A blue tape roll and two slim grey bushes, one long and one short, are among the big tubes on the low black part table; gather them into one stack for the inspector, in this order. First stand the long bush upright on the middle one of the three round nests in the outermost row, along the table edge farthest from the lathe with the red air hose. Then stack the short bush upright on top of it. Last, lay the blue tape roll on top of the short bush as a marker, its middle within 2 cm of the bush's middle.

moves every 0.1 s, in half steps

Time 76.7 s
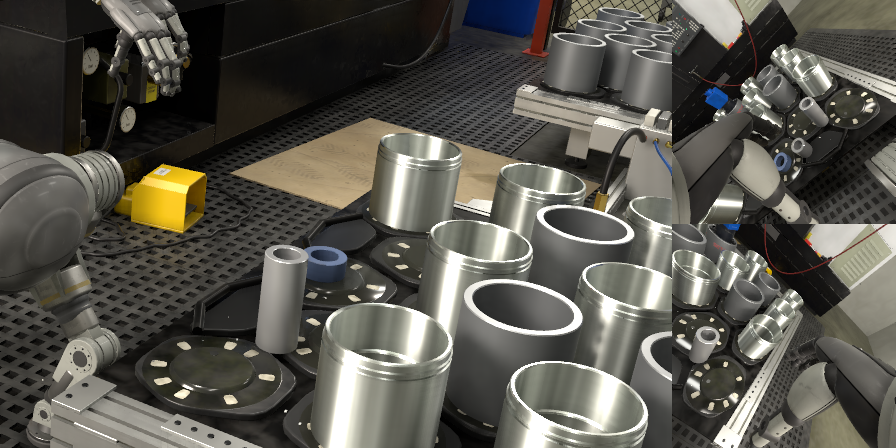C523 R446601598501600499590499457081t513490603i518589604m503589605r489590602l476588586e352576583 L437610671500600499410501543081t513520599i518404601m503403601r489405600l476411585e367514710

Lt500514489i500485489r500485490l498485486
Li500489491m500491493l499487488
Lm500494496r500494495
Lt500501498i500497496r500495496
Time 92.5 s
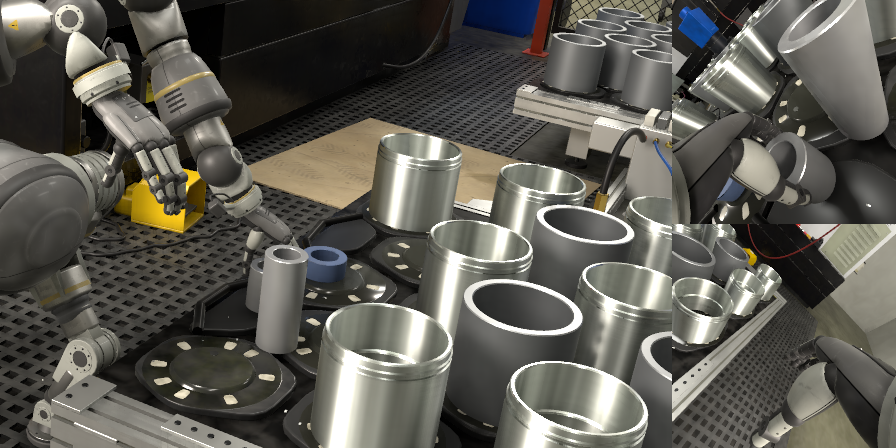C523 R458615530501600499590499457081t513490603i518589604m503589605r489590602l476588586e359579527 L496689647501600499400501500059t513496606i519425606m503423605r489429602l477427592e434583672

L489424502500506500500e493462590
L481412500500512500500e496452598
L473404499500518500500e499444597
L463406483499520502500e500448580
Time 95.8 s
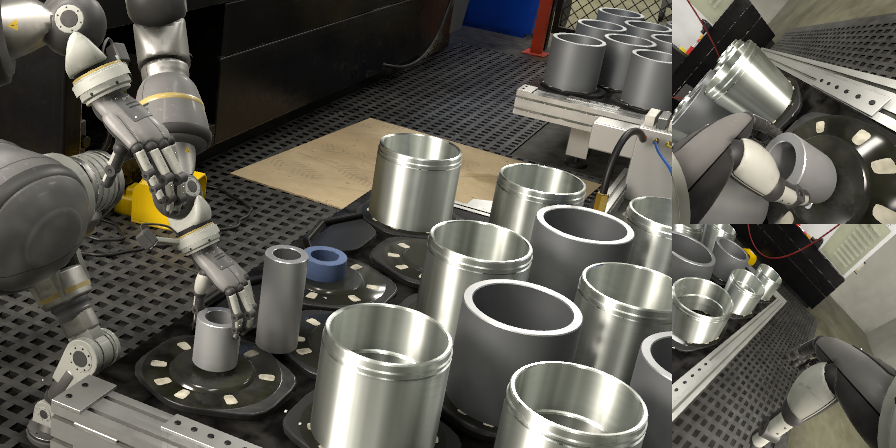C523 R458615530501600499590499457081t513490603i518589604m503589605r489590602l476588586e359579527 L480690595502600499413502550059t512496606i518425606m503423605r490429603l477427592e441586654

L500506500501500496500
L500504500
L498506499e505502491
L499508502e510500491
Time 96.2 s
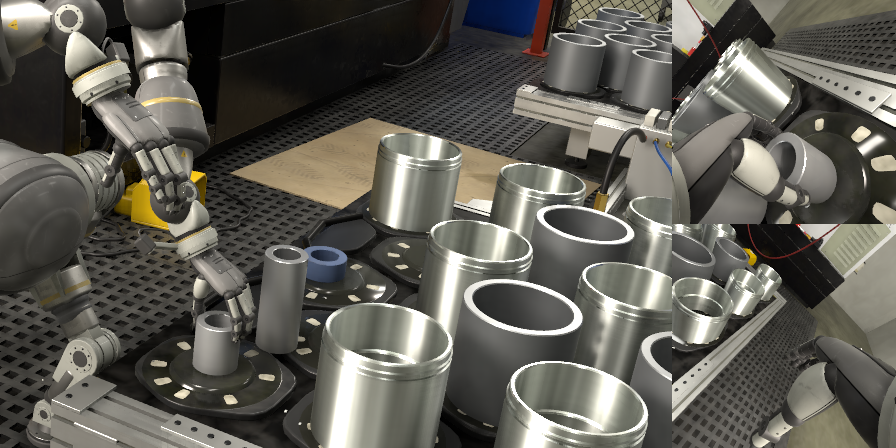C523 R458615530501600499590499457081t513490603i518589604m503589605r489590602l476588586e359579527 L480691595503600499413503550059t512496606i518425606m503423605r490429603l477427592e441586652

L500508500e508500488
L500498500
L499496502
Lt504458492r500503500
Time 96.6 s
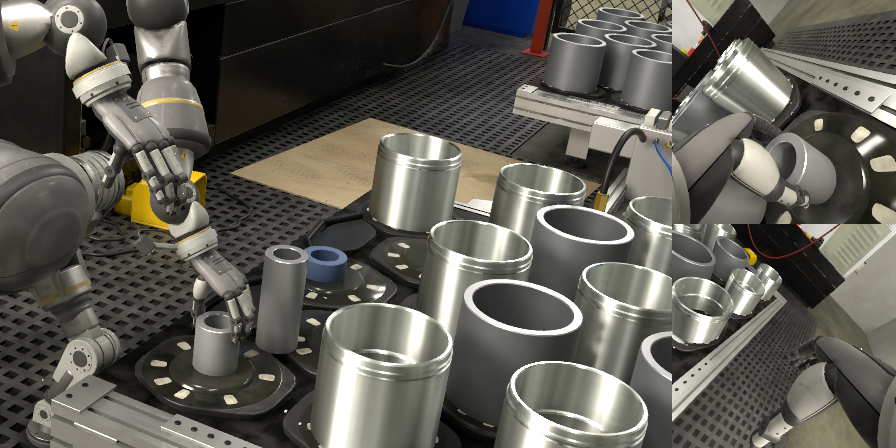C523 R458615530501600499590499457081t513490603i518589604m503589605r489590602l476588586e359579527 L480691595503600499413503550059t511496606i518425605m503424605r490430603l477427592e442586652

hold
hold
hold
L500500500t502463494i499524497m501514498r501501500
L502504501t501484500i499510500m501506500r500501500
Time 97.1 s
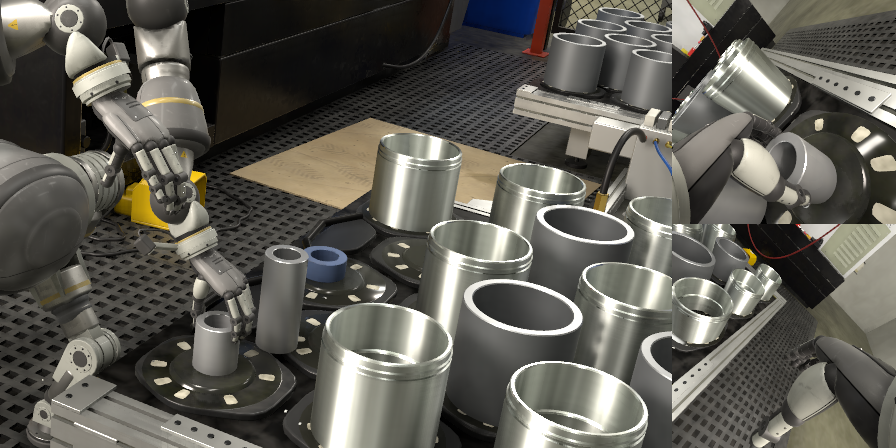C523 R458615530501600499590499457081t513490603i518589604m503589605r489590602l476588586e359579527 L480691595503600499413503550059t512496606i518425605m503424605r490430603l477427592e442586652

Lt500501500i499500500m500499500r500499500
Li500499500l500499500
Li500499500m500499500r500499500
Lt500499501i500499500m500499500r500498500l500498500
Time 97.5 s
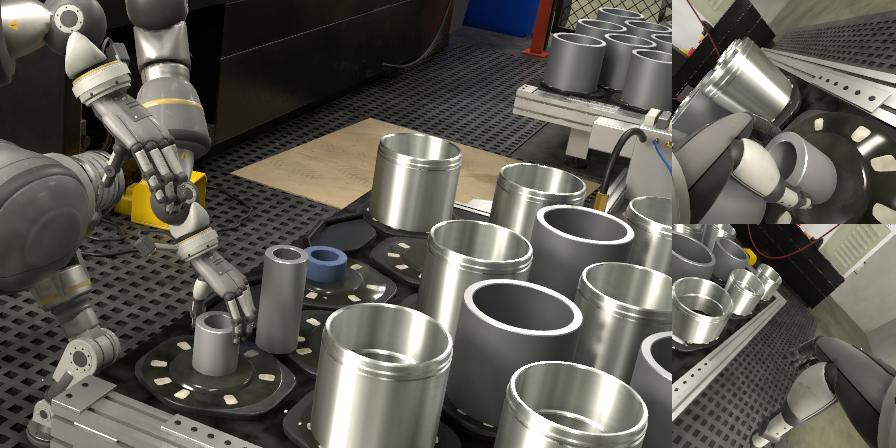C523 R458615530501600499590499457081t513490603i518589604m503589605r489590602l476588586e359579527 L480692595503600499413503550063t512499606i518423605m503422605r490429603l477426592e442586651

L500500500t500501500i500498500m500498500r500497500l500497499
Lt500506499i499493500m500493500r500493500l500494498
Lt501512496i499490499m500489500r500487500l500493497
L500496500t501517494i500487497m501487498r500482498l500487494
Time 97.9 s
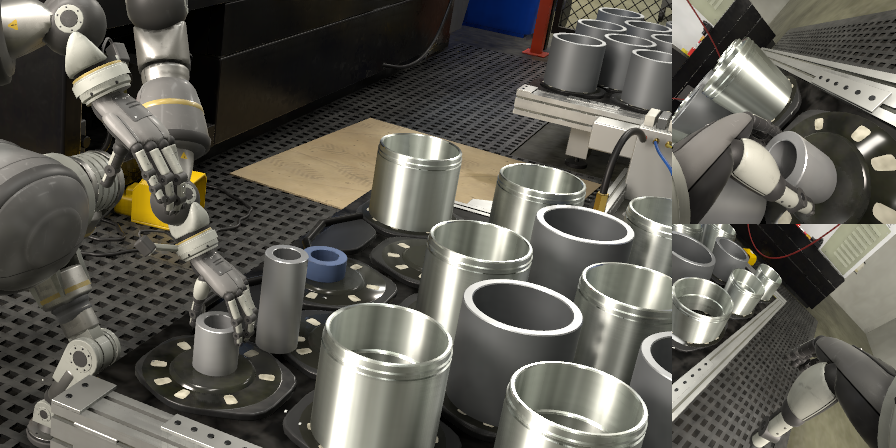C523 R458615530501600499590499457081t513490603i518589604m503589605r489590602l476588586e359579527 L480692595503600499413503550077t512505605i517416605m503415606r489421603l477421590e442586651

L501476498t500515493i500488495m501488496r500483496l500486492
L499456502t498513493i500488493m500489493r500488495l499485490
L497438509499496502500t499511492i500489492m500489492r500487492
L495428521499490504500t500511491i500489492m500489492r500487491l499492492
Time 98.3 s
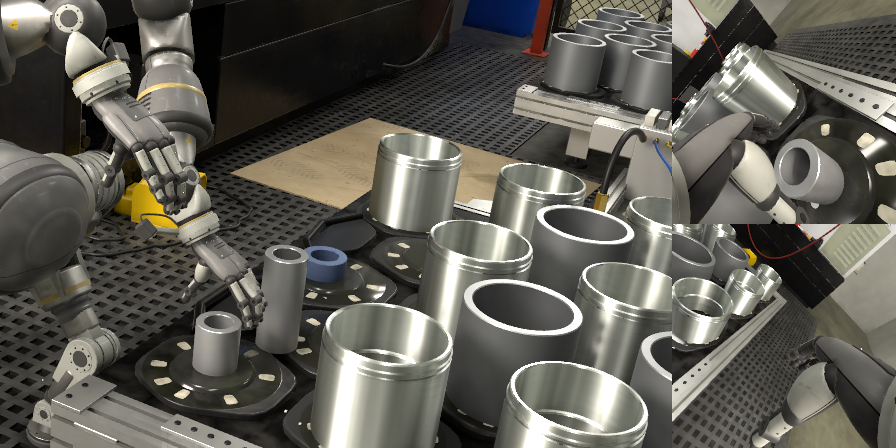C523 R458615530501600499590499457081t513490603i518589604m503589605r489590602l476588586e359579527 L480683596503600499413503549081t512523596i517401598m503401599r489402597l476404580e443584661

L492420542500482506500i500489492m500489492r500491494l499492492
L492418561501474509500t501504496r500492494
L495420577501470511500
L503428585500468513500t500501499r500497497l499496496e504456588
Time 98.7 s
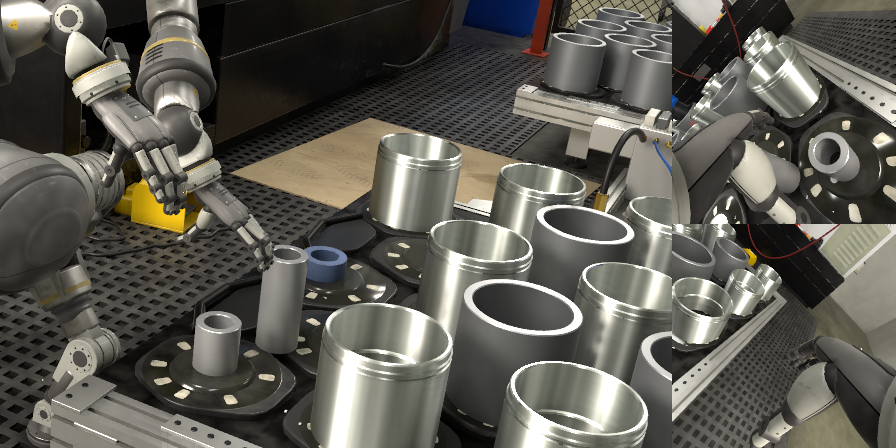C523 R458615530501600499590499457081t513490603i518589604m503589605r489590602l476588586e359579527 L478668606498600499407498536081t513531590i517391591m503390591r489391590l475397573e442578681

L514446596500466513500e509452579
L525462601500466513500e512452572
L534480605501468511500e513452561
L541494605501470511500e514454551
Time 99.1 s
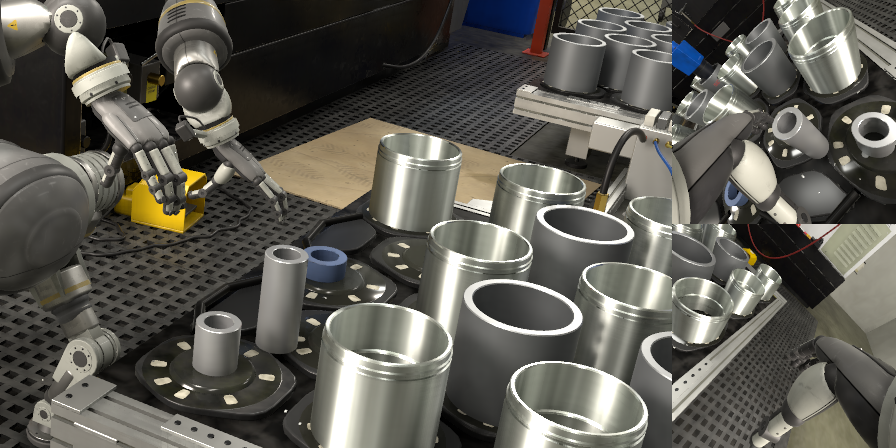C523 R458615530501600499590499457081t513490603i518589604m503589605r489590602l476588586e359579527 L482658629488599497401489510081t512531589i517390590m503390591r489389588l475396571e444568696

L543506603501470511500e514460539
L544518600501470511500e516468529
L543530597501470511500
L542540594501470511500
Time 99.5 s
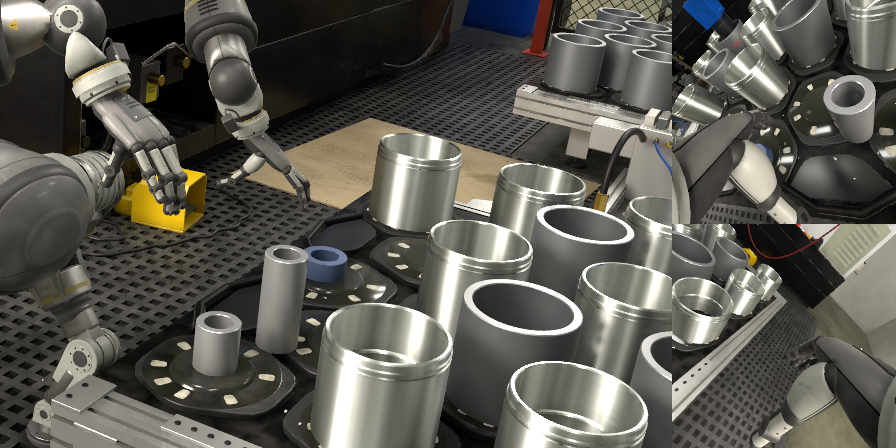C523 R458615530501600499590499457081t513490603i518589604m503589605r489590602l476588586e359579527 L491661651481598494403481488081t512531589i517390590m503390591r489389588l474396571e447561703

L541550592501470511500
L539558589501470511500
L537562582499472510500
L532560572499474508500
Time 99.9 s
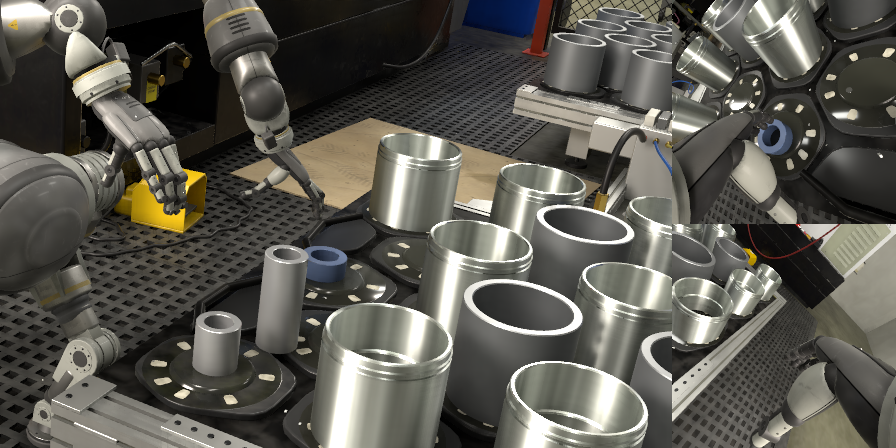C523 R458615530501600499590499457081t513490603i518589604m503589605r489590602l476588586e359579527 L499673670475596489410473467081t512531589i517390590m503390591r489389588l474395571e450563699

L524554548501484504500
L511546523501492503500
L503534510
L501522503
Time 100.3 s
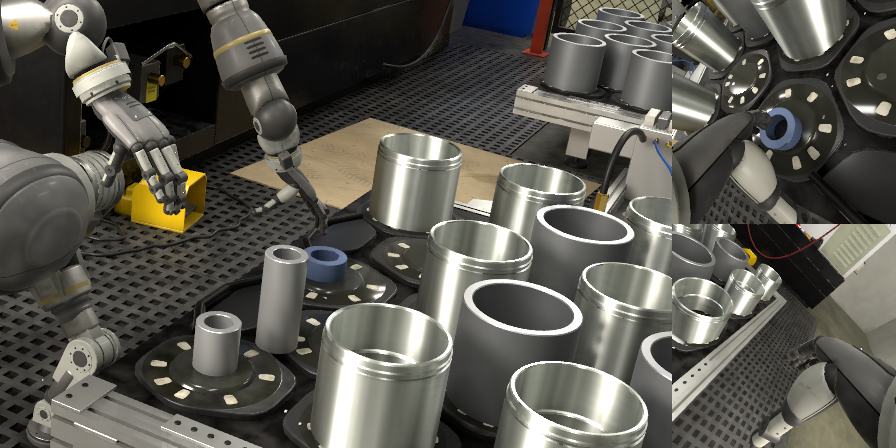C523 R458615530501600499590499457081t513490603i518589604m503589605r489590602l476588586e359579527 L502683677473595487413470460081t512531589i517390590m503390591r489389588l474395570e452569691

L500512500
hold
hold
hold
Li502506506r499506507l497506507
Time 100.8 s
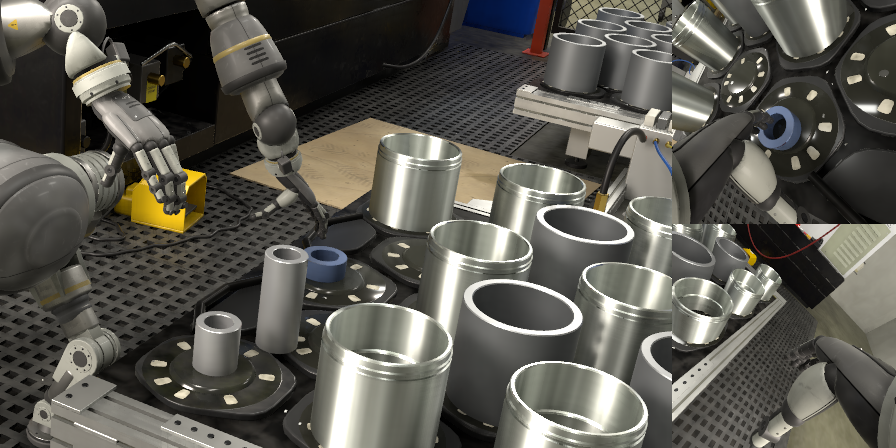C523 R458615530501600499590499456081t513490603i518589604m503589605r489590602l476588586e359579527 L502684677473596487413470460081t512531589i517390590m503390591r489389588l474395570e452570689

Li501509507r499513509l499510510
Li501517509r499518509l500509509
Li501518508r498518507l501513510
Li503515506r497519505l497516509
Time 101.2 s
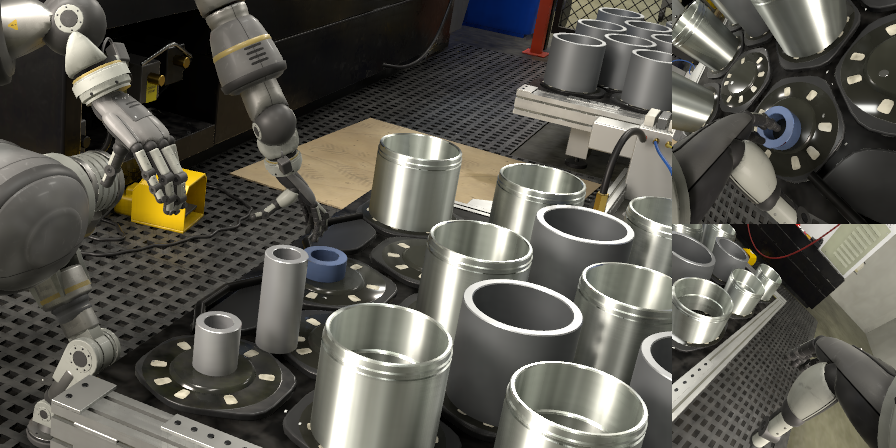C523 R458615530501600499590499456081t513490603i518589604m503589605r489590602l476588586e359579527 L502684677473596487413470460081t512531589i519404599m503390591r488405597l473405580e452570689

Li502519504r498519503l495517509
Li502519503r500519501l497518506
Li500519501r502518499l500517504
Li499519499r502518498l503516502
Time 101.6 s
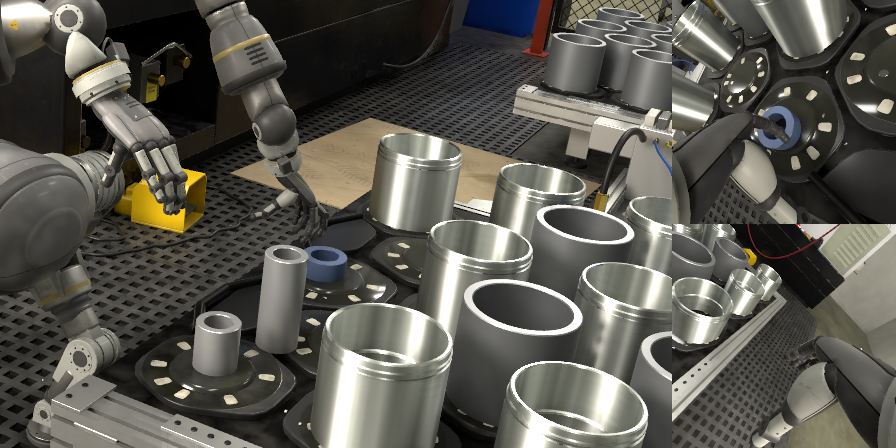C523 R458615530501600499590499456081t513490603i518589604m503589605r489590602l476588586e359579527 L502684677473596487413470460081t512531589i522430605m503390591r487431601l470430592e452570689

Li498518497r502517496l505516500
Li498518495r502517494l506515499
Li498517494r502516493l506515497
L500504500i498516492r502514491l506514496
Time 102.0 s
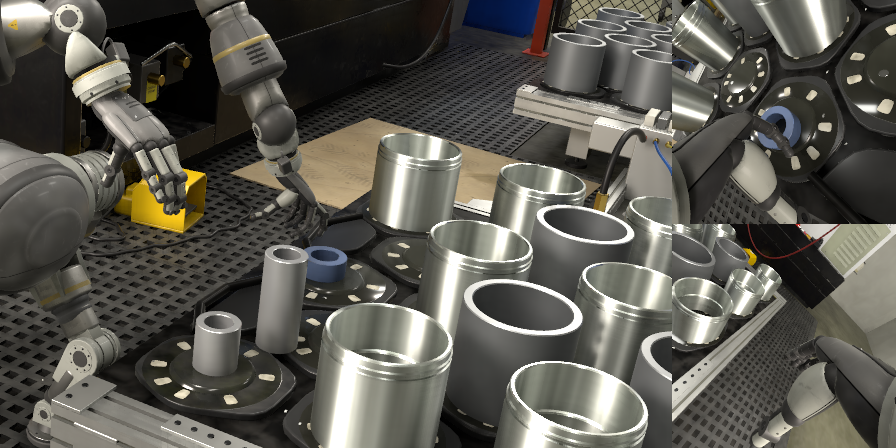C523 R458615530501600499590499456081t513490603i518589604m503589605r489590602l476588586e359579527 L502684677473596487413470460081t513531589i519453600m503390591r489453595l477450591e452570689

L502522501i498515491r502513490l506514494
L500540500i498514490r502512489l505513493
L500546500i498511490r502510488l505512492
L498542499i499507491r501509488l505510491
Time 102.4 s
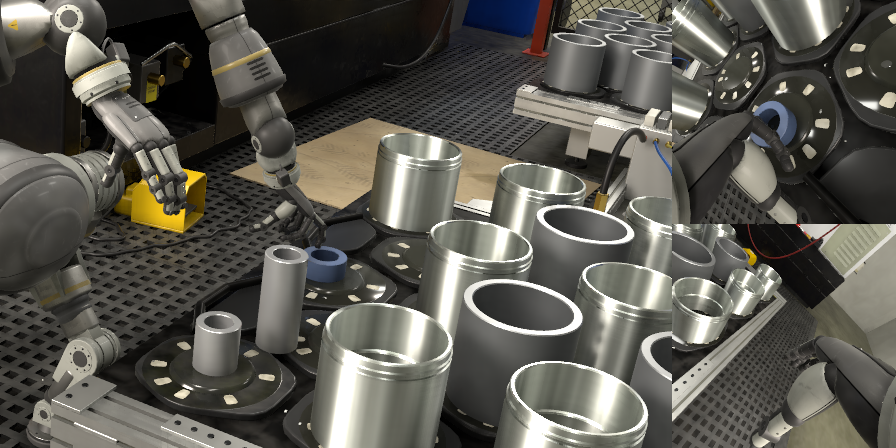C523 R458615530501600499590499457081t513490603i518589604m503589605r489590602l476588586e359579527 L502691677473595487413470460081t513531589i517471588m503390591r492469581l483467583e454575680

L496532499500502500500i499503493r501508487l504507492
L498520499i500501494r500505488l502504494
L503510499i500501495r500502491l502502495
L500506494i500500495r500500493l502501495
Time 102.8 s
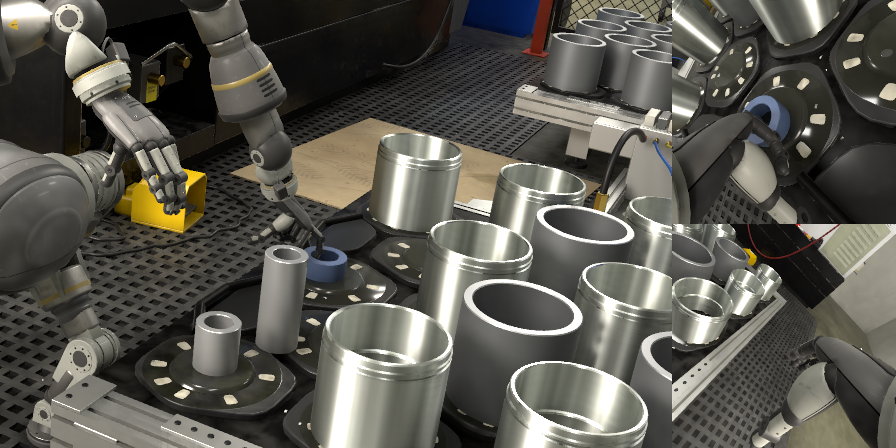C523 R458615530501600499590499457081t513490603i518589604m503589605r489590602l476588586e359579527 L502696676473595487413470461081t513531589i516475579m503390591r493476566l484475574e457578668

L495506490502502501500i500500495r500499494l502501495
L491506489502504501500i500500495r500498495l502500495
L491506484500504500500i500500495r500497495l502500495
L491508484500504500500i500499495r500497496l502500495
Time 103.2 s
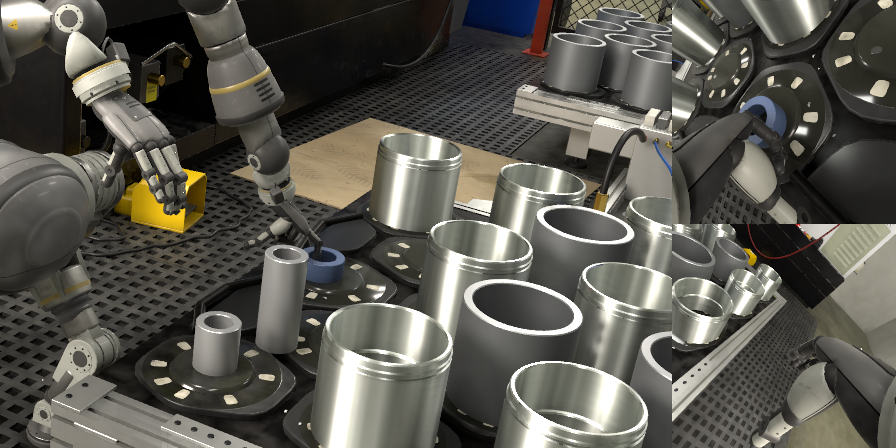C523 R458615530501600499590499456081t513490603i518589604m503589605r489590602l476588586e359579527 L500697674473595488412470462081t512531589i516475572m503389591r493474559l485476568e457579666

L491508484500504500500i500499495l501499495
L491506482500506500500i500499495l501499495
L493506483500506500500i501498495l501499495
L493506483500504500500i501498495l501499495
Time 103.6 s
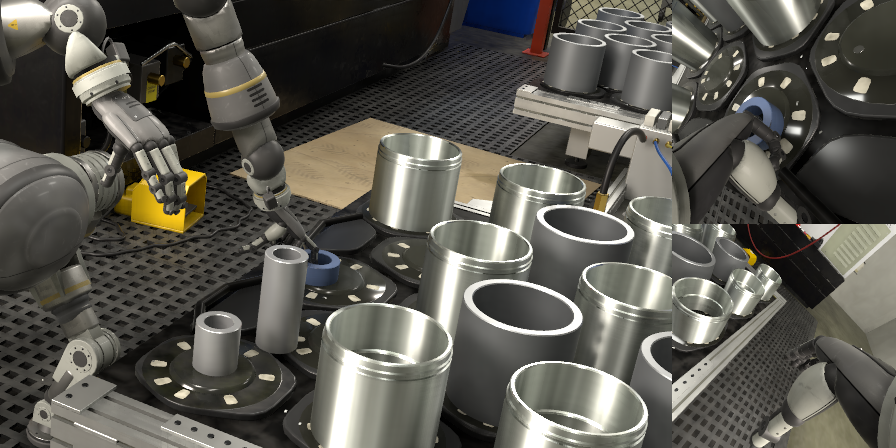C523 R458615530501600499590499457081t513490603i518589604m503589605r489590602l476588586e359579527 L498699670472595489411470466081t513531589i516473565m503389591r493472556l485475562e456580663

Li501498496l501499495
L499500497i500498497l500499495
Ll500498496
Ll500498496
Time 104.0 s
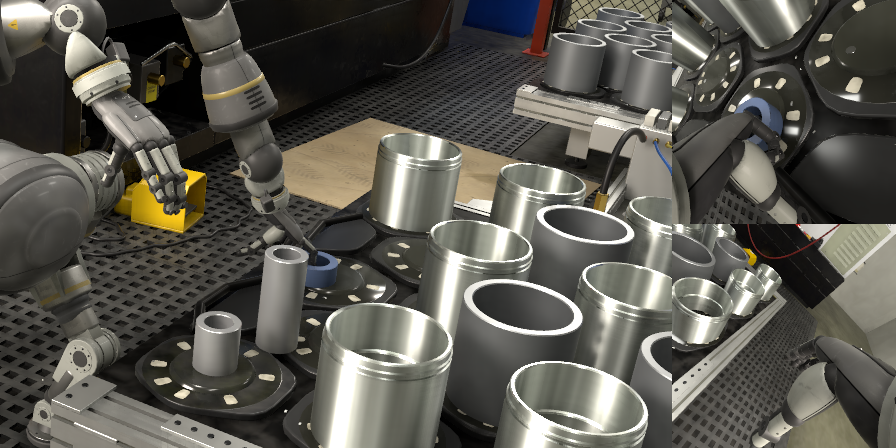C523 R458615530501600499590499456081t513490603i518589604m503589605r489590602l476588586e359579527 L498699669472595489411470466081t513531589i517470561m503389591r493472556l484474556e455580663

Ll500498497
L500502494500504500500
L498504487500506500500
L494504479500508500500
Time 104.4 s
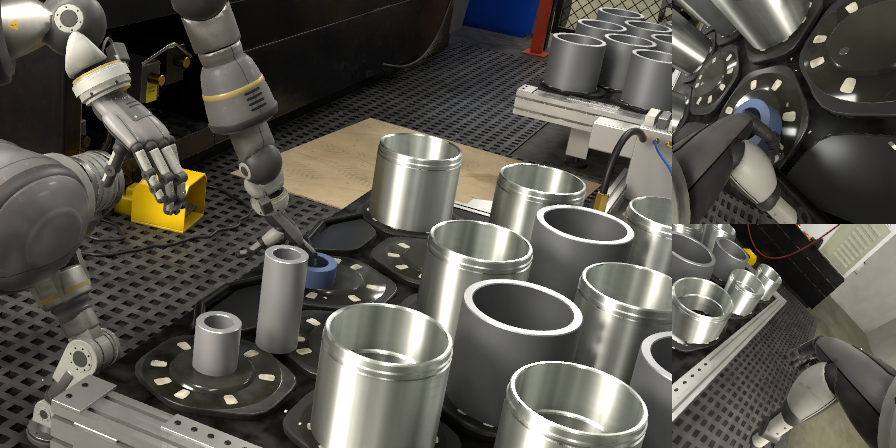C523 R458615530501600499590499457081t513490603i518589604m503589605r489590602l476588586e359579527 L498700667472595490410470469081t513531589i517470561m503389591r493472557l484472553e456580661

L491502478500512500500
L489502477500516500500
L488504479498518499500
L486502478498520499500
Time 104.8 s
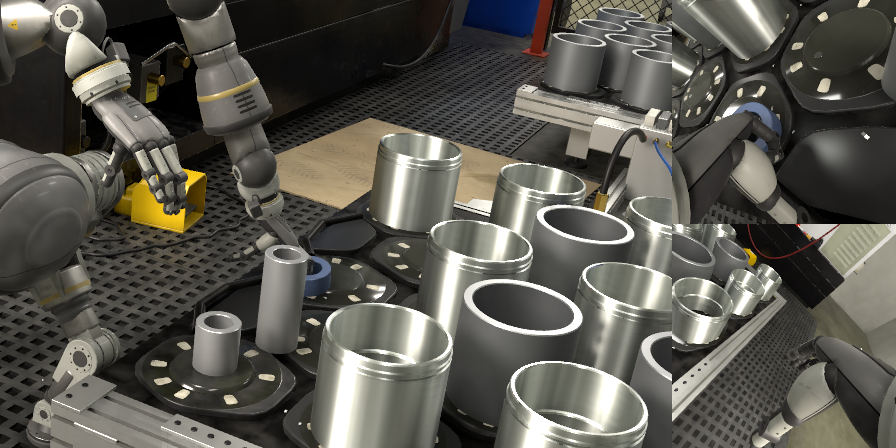C523 R458615530501600499590499457081t513490603i518589604m503589605r489590602l476588586e359579527 L495700662471595493407470480081t513531589i517470561m503389591r493472557l484472553e454581663

L483500482500518500500
L482498483500516500500e490496524
L484500484500514500500e494498517
L490500492500508500500e497498509
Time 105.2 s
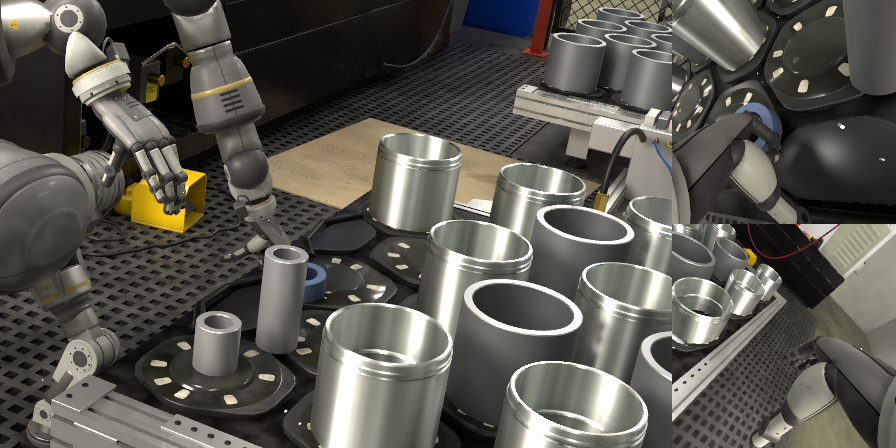C523 R458615530501600499590499457081t513490603i518589604m503589605r489590602l476588586e359579527 L492700659471596496405470490081t513531589i517470561m503389591r493472557l484472553e452580667

hold
hold
hold
L494502492500506500500
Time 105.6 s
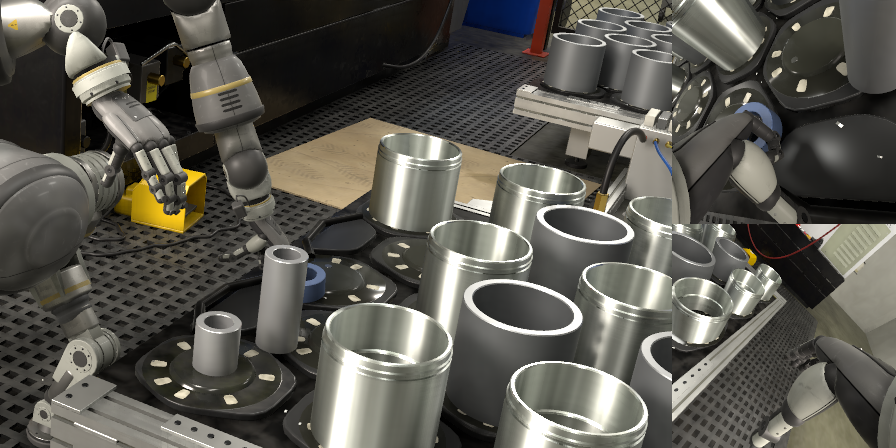C523 R458615530501600499590499457081t513490603i518589604m503589605r489590602l476588586e359579527 L492700659471596497405470491081t513531589i517470561m503389591r493472557l484472553e451580668

L488504485500512500500
L479502482500518500500
L472500482500522500500
L468500483500524500500
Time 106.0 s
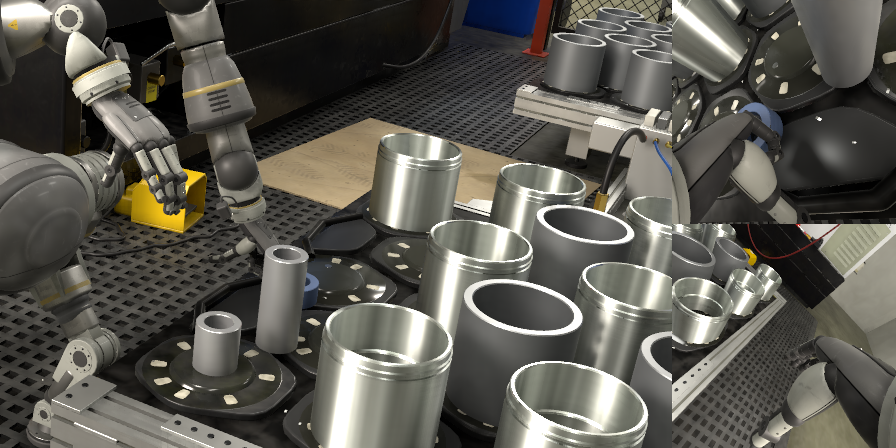C523 R458615530501600499590499457081t513490603i518589604m503589605r489590602l476588586e359579527 L487700655471596501405471505081t513531589i517470561m503389591r493472557l484472553e449581670

L468502481500524500500
L468500481500524500500
L468500481500524500500
L467500485500524500500
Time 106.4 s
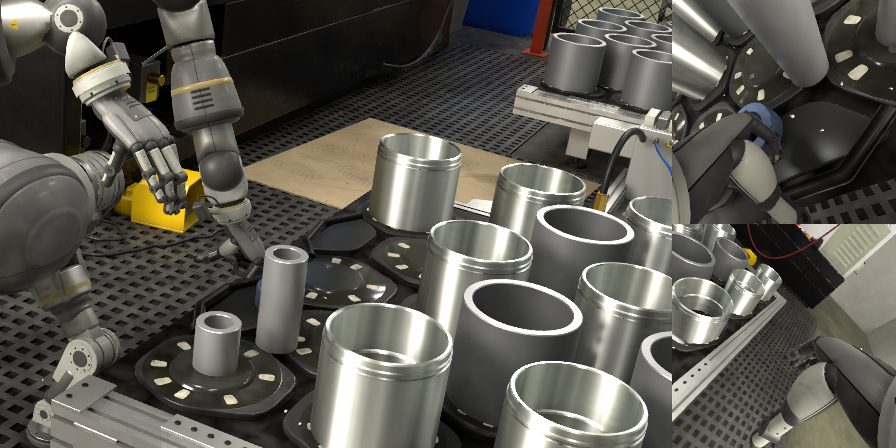C523 R458615530501600499590499457081t513490603i518589604m503589605r489590602l476588586e359579527 L480700651471596506407471521081t513531589i517470561m503389591r493472557l484472553e446581672

L467500487500524500500
L468498487500520500500
L469500485500516500500
L475500485500512500500
